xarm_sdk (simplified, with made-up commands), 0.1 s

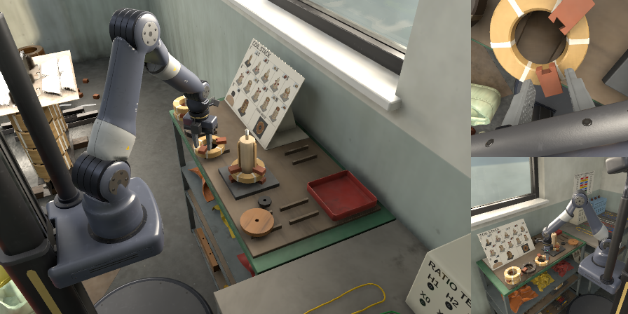R 400 257 77, 0 0 -100, 73 -69 0, 40. Base. Camera 119 -799 881, 28 73 -62, 92 -39 -4
arm.set_servo_cartesian([399.8, 256.9, 76.6, 179.9, 0.2, 46.5])
arm.set_gripper_position(309)
base.move(0.0, 0.0, 0.0)

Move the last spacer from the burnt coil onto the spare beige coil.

arm.set_servo_cartesian([401.5, 275.8, 107.0, 179.9, 0.2, 54.0])
